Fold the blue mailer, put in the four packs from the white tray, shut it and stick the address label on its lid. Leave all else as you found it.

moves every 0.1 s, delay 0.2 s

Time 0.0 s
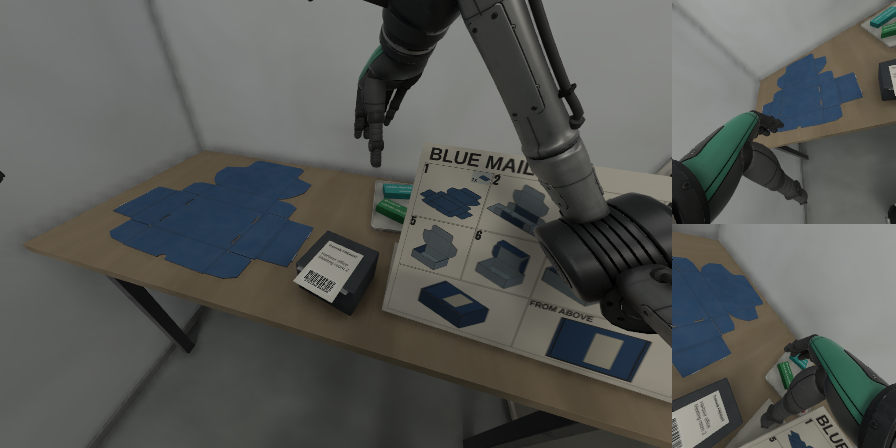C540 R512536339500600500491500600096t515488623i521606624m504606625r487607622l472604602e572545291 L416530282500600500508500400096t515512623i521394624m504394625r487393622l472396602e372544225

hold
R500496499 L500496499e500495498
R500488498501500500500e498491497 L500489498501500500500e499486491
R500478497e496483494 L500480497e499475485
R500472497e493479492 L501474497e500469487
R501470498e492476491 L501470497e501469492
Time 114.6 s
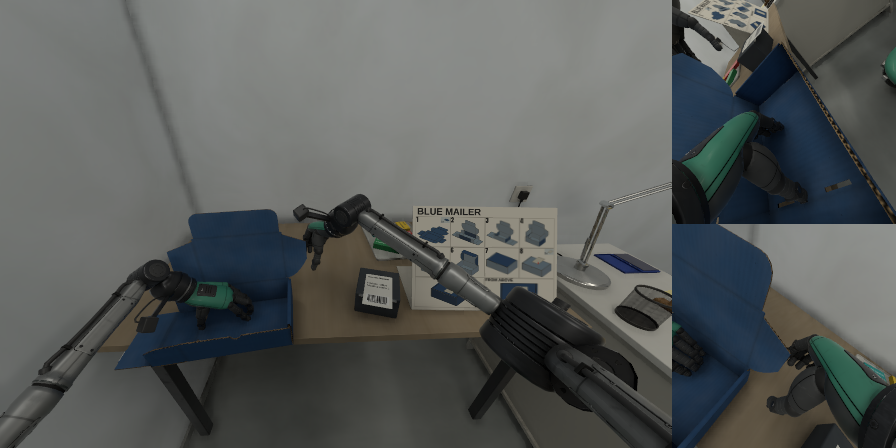C530 R479601370473596492464498593060t515510625i521584626m504584625r488585622l472587609e563572296 L425635348498599512404502473096t516511623i520398625m504395624r488395622l472397603e403592256

R502513464508499504500
R493514467510499506500
R482511472510499506500i501497500
R470505484508501503500
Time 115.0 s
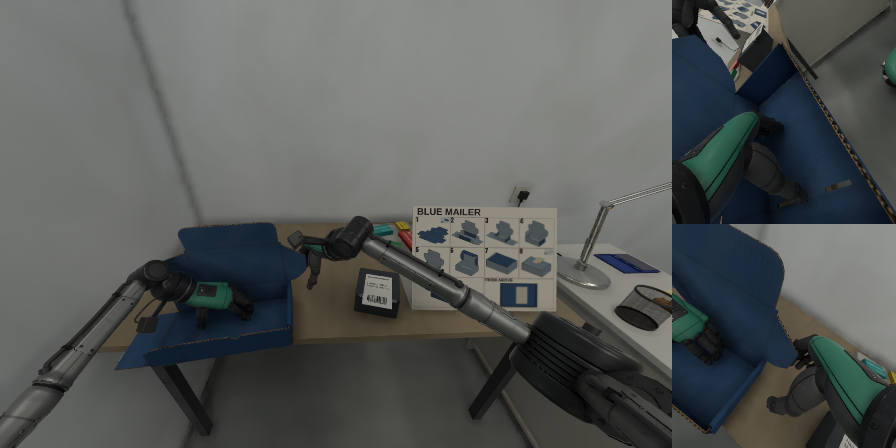C530 R479604356468595502465486592062t515510625i520588625m504584625r488585622l472587609e575579289 L425635348498599512404502473096t516511623i520399625m504395624r488395622l472397603e402592256

R462499498505505499500i502495500
R459495510503509495500
R459495516501513491500
R463498520501515489500
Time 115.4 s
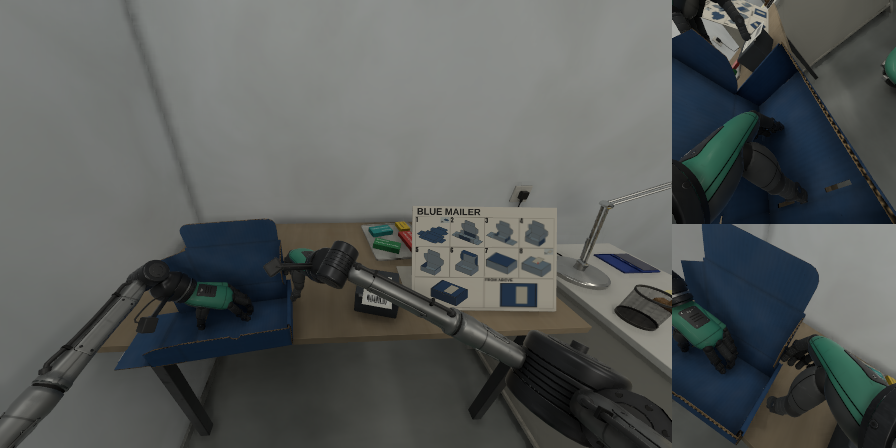C530 R468604353468594513471478593059t515509625i520582625m504584625r488585622l472587609e566583290 L425635348498599512404502473096t516511623i520399625m504395624r488395622l472397603e402592256

R466501523501516489500
R471505525501515490500i501502500
R475507527502514491500i501503500e450475505
R483506521502510494500i501504500e466479504
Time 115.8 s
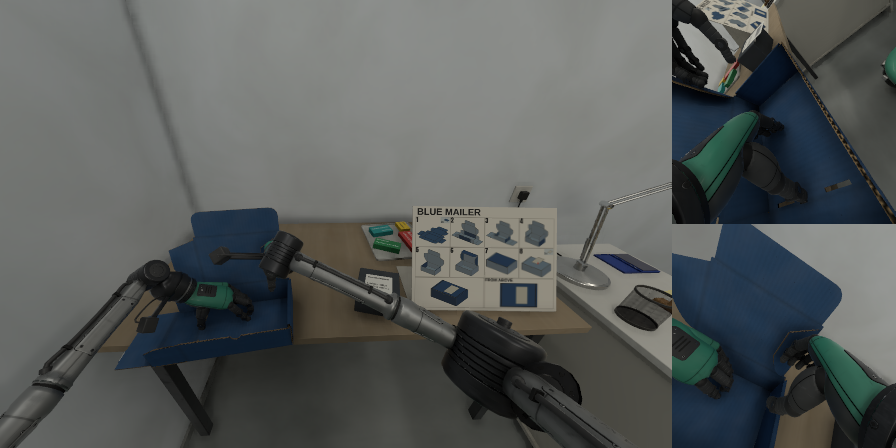C530 R456603360484597519488479597058t515509625i521581625m504584625r488585622l472587609e544577294 L425635348498599512404502473096t516511623i520398625m504395624r488395622l472397603e403592257

Ri500502500
R497503505500501499500i499502500
Ri499503500m501503500
hold
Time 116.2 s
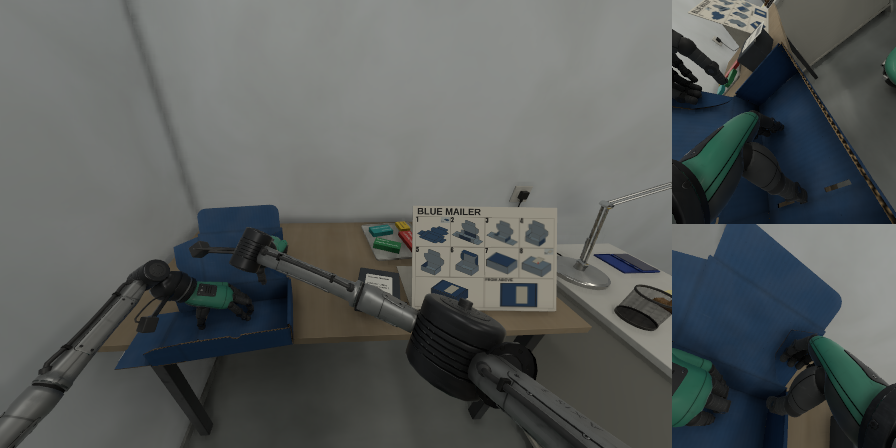C530 R453604365491597522496478597058t515509625i522582625m504582625r488585622l472587609e535572295 L425635348498599512404502473096t515511623i520398625m504394624r488395622l472397603e403592256

Ri499504500m501504500
hold
Ri500504500m500504500
hold
Rm500504500
hold
Ri501504500
hold
R503502499499497501500
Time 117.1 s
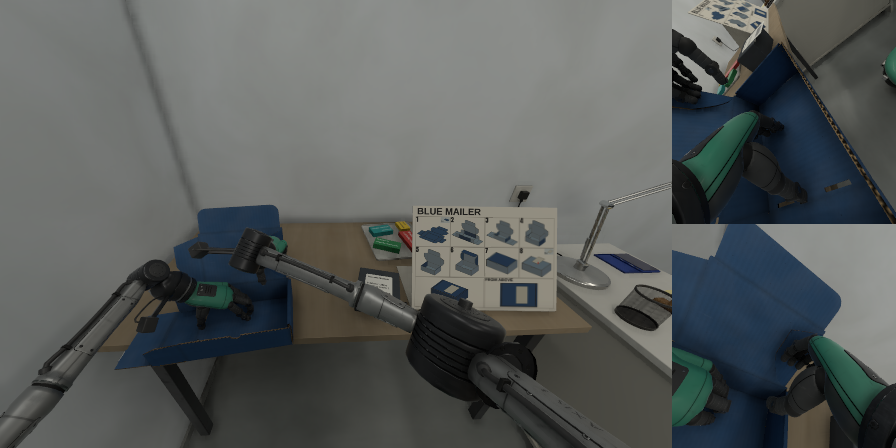C530 R453604364491597522495477597060t515509625i521584625m504584625r488585622l472587609e535572295 L425635348498599512404502473096t515511623i520398625m504394624r488395622l472397603e403592257

R514500485498491505500
R529497475498487508500
R541494477498486508500i500499500
R545491483498487505500t500499500i499500500m500499500e565507493
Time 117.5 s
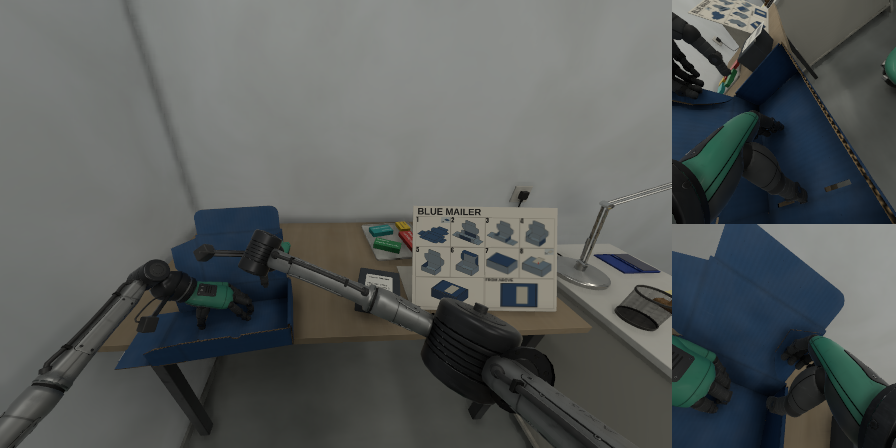C530 R458603358483596520487478597062t515509625i521586625m504587625r488585622l472587609e548577294 L425635348498599512404502473096t516511623i520398625m504394624r488395622l472397603e403592256

R543491485498489499500i500499500m500498500e555498493
R536492482498490493500t500498500m500499500r500502500l501499501e542493494
R527496474498490488500e528491497
R515499471497489486500t500498500i500501500m500501500r500502500l500502500 Lt499499500i501498499m500501501
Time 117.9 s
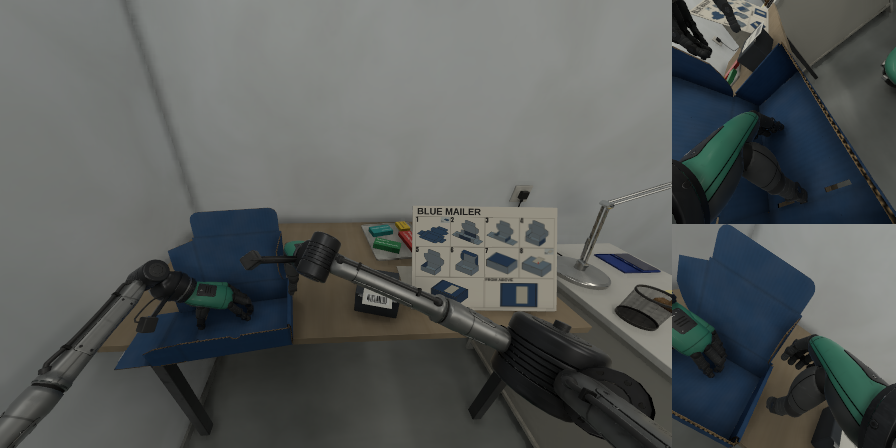C530 R475599350479596516473478594062t515509625i521586625m504586625r488585622l472587609e570578292 L425635348498599512404502473096t516511623i520398625m504394624r488395622l472397603e402592256

R502503474497487487500l500502500 Lt499500500i501497499m500500501r500499499l500499499
R489506482497484490500t500498500i500502500m500502500r500502500l500504499 L496518499t500501500i501496499m501499501r500498499l500498499
R477508489497482494500 L498505501t500502500i501495499m501498501r500497499
R470509493497481496500t500498500i500502500m500502500r500502500 L499490502498500500500t499500500i501497499m501500501r500500501l500498499
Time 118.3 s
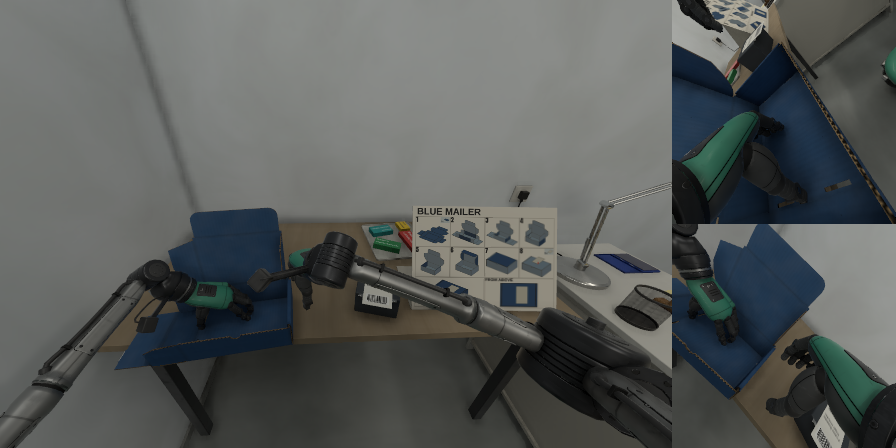C530 R478598339492599512454486588065t515507625i521587625m504587625r488587622l472590609e574575292 L425635348498599512404502473096t515511623i520397625m503394624r488394621l472398603e403592256

R468509493497480498500 L498474502498497499500t500501500m501501502r500501501
R471508492498480499500t500498500i500502500m500502500r500502500l500503499 L495459499499491498500t500496501i501503501m500503501r500505500l500503502
R474507493499480499500r500501500 L491453492499486498500t500496501m500504500r500505500
R478508497500480498500r500501500 L486457487498482497500i500504501m500504500l500503502
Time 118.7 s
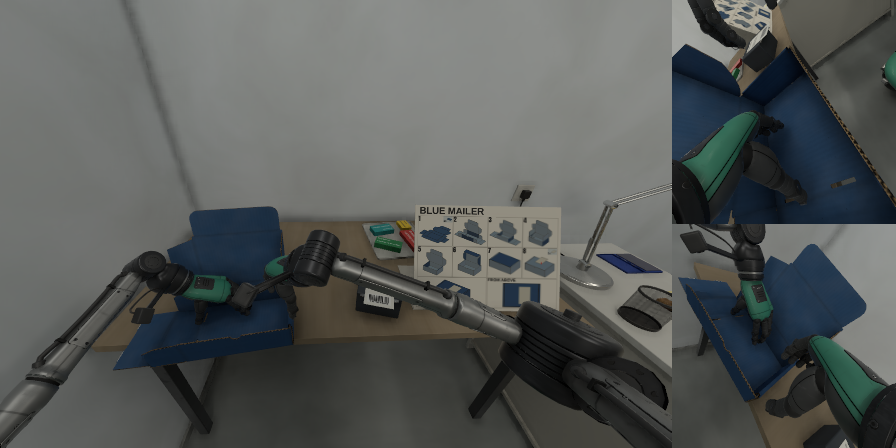C530 R467602334494600506432492573069t515505625i521589625m504589625r488589622l473589609e568574292 L425626347499600510405502469096t515511623i521397625m504394626r488395622l472396603e401590255

R481509502501480498500r500501500 L482466486498480497500t500495501i500502500m500504500r500505500l500504502
R485510506502481499500t500499500i500501500m500501500l500501500 L480477486498479496500t500494500i500500499m500505500
R486510507502481499500r500501500 L478486485498479497500r500505500l500503502
R487509507502480499500t500498500i500502500m500502500r500502500l500501499 L476492484498480497500t500496500i500492498m500504500r500505500
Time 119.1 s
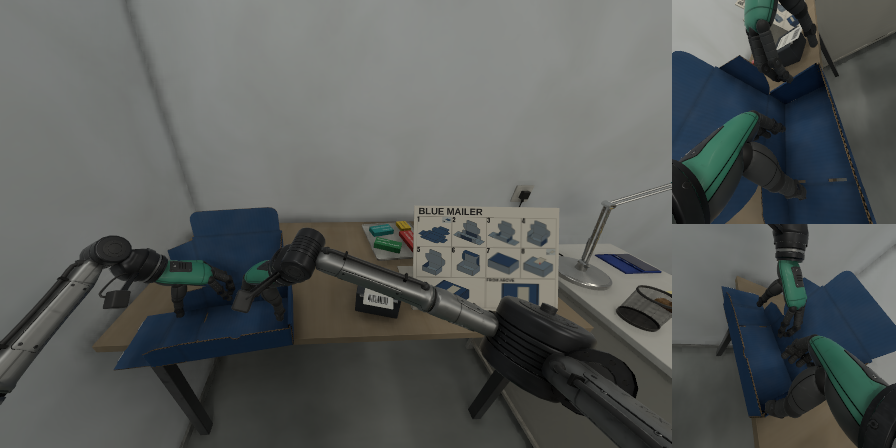C530 R459605334496600506414493551071t515504625i521590625m504590625r488591622l473592608e562573294 L418612342500600508417505445088t515505625i521405627m504400625r488401622l472401605e395589247

R487509506503480498500r500501500 L475495484498480497500t500496500m500505500r500505500l500502501
R488510507503480498500r500502500l499503499 L475495484499480497500t500494500m500505500r500505500l500505502
R487510506503480498500r500501500e482495503 L477496482499480498500i500497499m500505500r500505500l500505502
R487513508503480499500e480496502 L480498480500480498500t500495500m500505500r500505500l500505502
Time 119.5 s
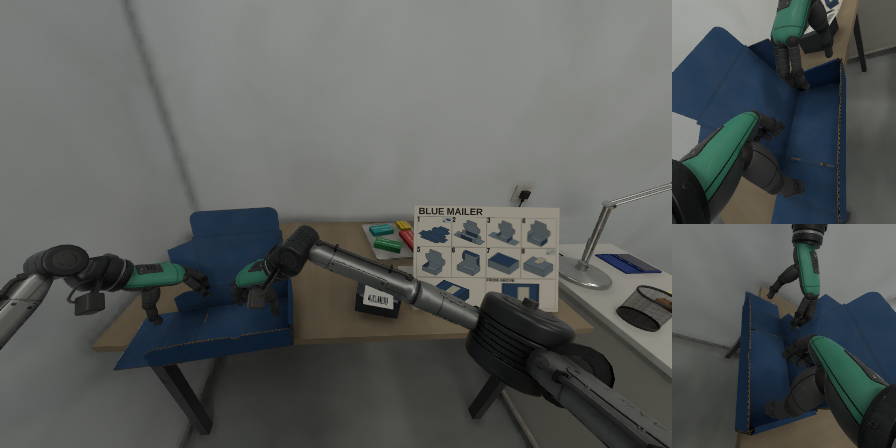C530 R454609337497600508403495525074t515502625i521591625m504592625r488592622l473590609e556572295 L408609335503600506436507423083t515499624i521397625m504406625r488407622l472405607e390589237

R488520511504481498500 L483500478500479499500t500496500m500505500r500504500l500502501e498506467
R490529514504482498500 L485502476501479499500t500495500m500505500r500505500l500503500
R493537515505483498500 L488502474501480499500m500505500
R497542513504487498500 L489503473501480499500t500496500m500505500r499505500l500504500
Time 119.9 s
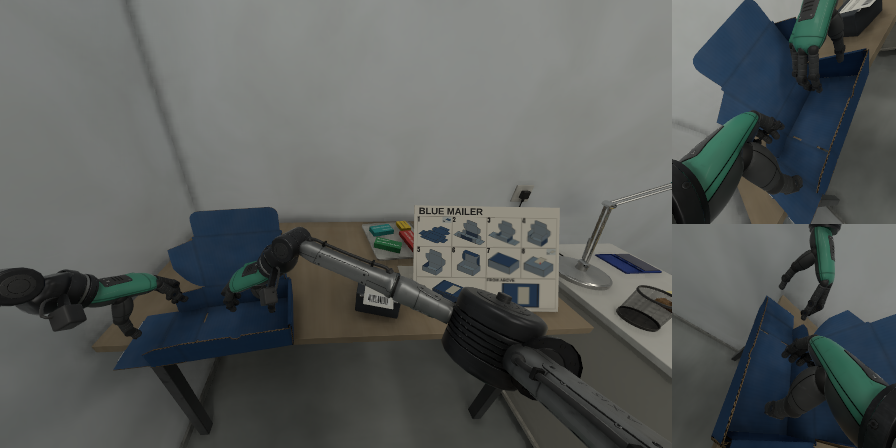C530 R449617342497599512400497499075t515502625i521592625m504592625r488593622l472594607e546571295 L401608327503600508461509408074t515493624i521398625m504411625r488412622l472411609e388592223

R499543508503493499500 L490503473501480500500t500501500m500501500r499498500l500501500
R500540502e488508494 L491503477500483500500t500492500i500504501m500501500r500495500l500495499
R501532500e493504498 L495502487500490500500t500499500i500499500m500501500r500501500l500497500
R500522500e495500499 L498501496t500498500i500504500m500503500l500502500
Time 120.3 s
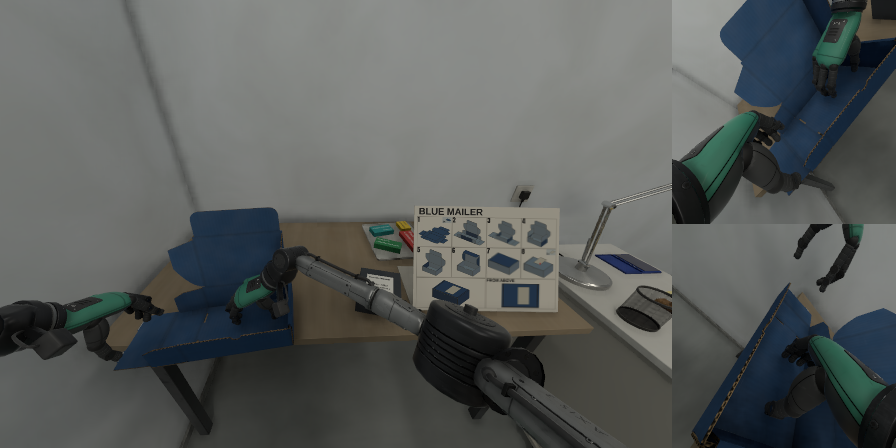C530 R448633345497599515401499486075t515502625i521592625m504592625r488593622l472594607e538575292 L397609316502599511487511402069t515491624i521399626m504415625r487413622l472413609e391595210

Rt500501500 Li500506499r500505500
R503517502i500502500
Rt502503500i501503500 Li500504498
Rt502504500 Li500506499
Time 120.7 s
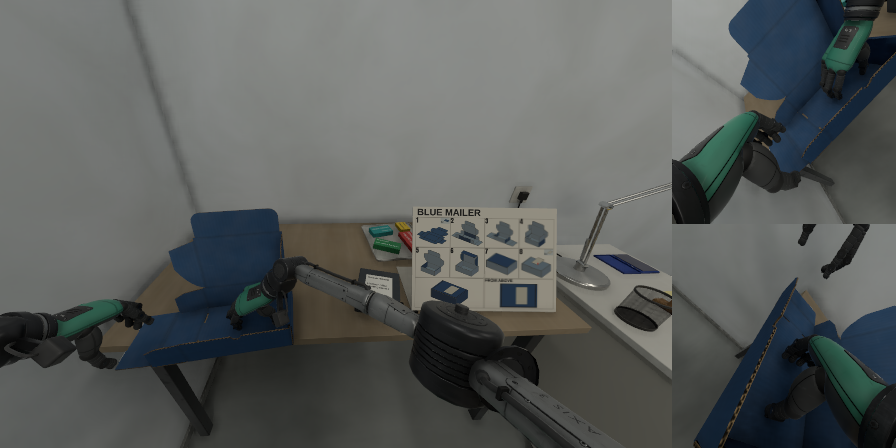C530 R446635346496599516401498487077t514499624i520590625m504592625r488593622l472594607e536574294 L396610316501599511490511401061t515488624i521408627m505418625r487417622l472415609e392596210

Ri501504500 Lt500498500i500501500
Rt502505501i501504500 Lt501483498i500507501m500505499
Rt502505501i501504500 Lt500501500i500503500m499500500
Rt502505501 L498502504
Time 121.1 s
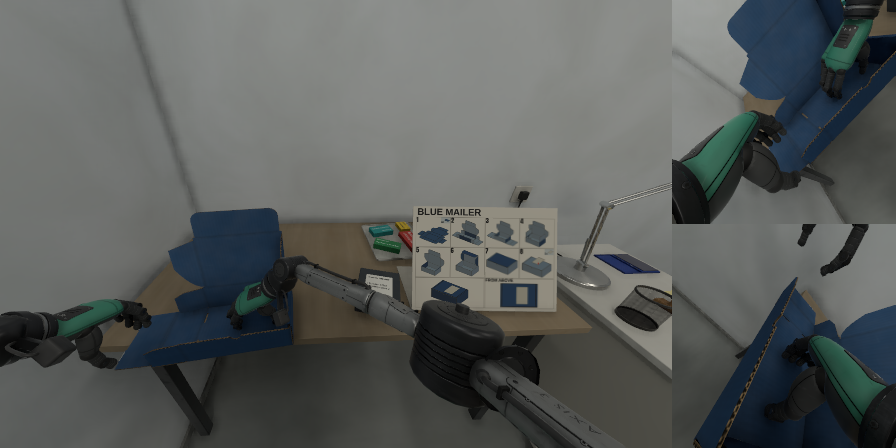C530 R447635346496599516401498486077t514500624i521591625m504592625r488593622l472594607e536574294 L396610316501599511490511401055t515485624i521411626m505419625r487417622l472415609e391596210

Rt502506501i500505500 Li500502499
Li500503500m500499500
Lt500501500
Rt502506501
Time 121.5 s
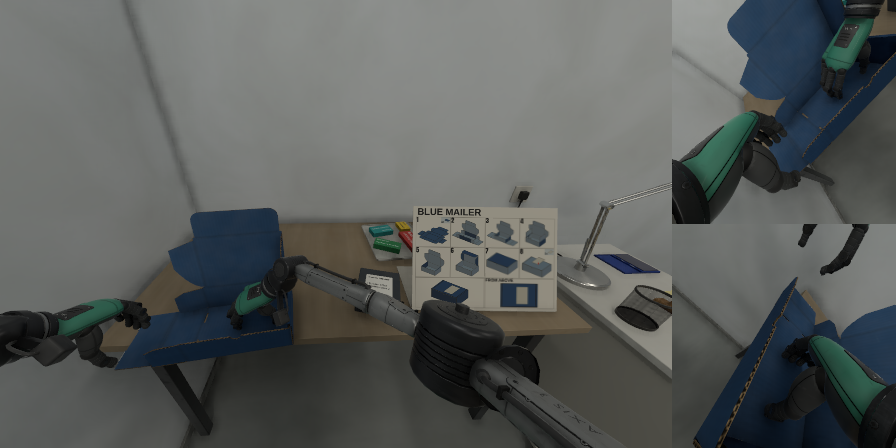C530 R447635346496599516401498486077t515500624i521591625m504592625r488593622l472594607e536574294 L396610316501599511490511401057t515489624i521416625m504418625r487417622l472415609e391595210

Ri500505500
Rt502507501 L498504504500494499500
L497507505501487498500
Ri500506500 L496508506502482497500
Rt503507501 L495508506503481497500
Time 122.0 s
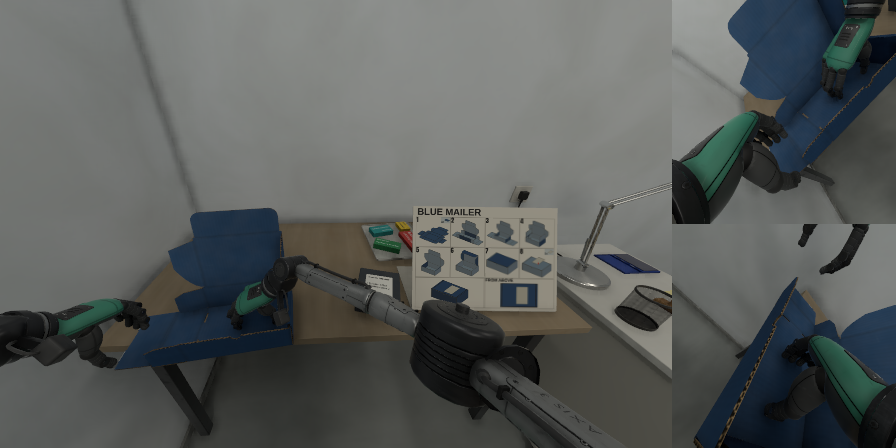C530 R447635346496599516401498486076t515500624i521591626m504592625r488593622l472594607e536574294 L396610316501599511495511401056t515489624i521418626m504418625r487417622l472415609e393597210

L496511507503482497500
Rt503507501 L497515507502484497500
L499524509501488498500
Ri501505499 L502534512501492499500
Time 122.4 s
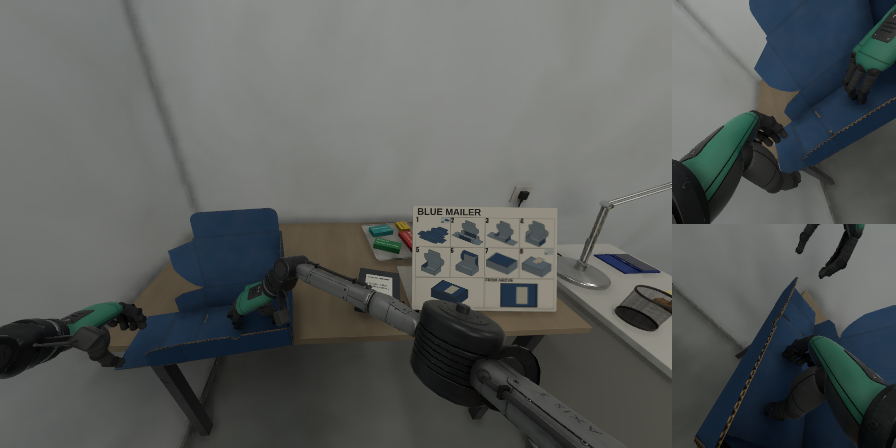C530 R447635346496599516401498486076t515501624i521592626m504592625r488593622l472594607e536574294 L395613318502599516520515403056t515489624i521418626m504418625r487417622l472415609e398602209

R501518501 L504540518500496500500
L506540523
R501518501499500499500 L505527531499500501500
Rt503508501i500505499 L506512539497500501500
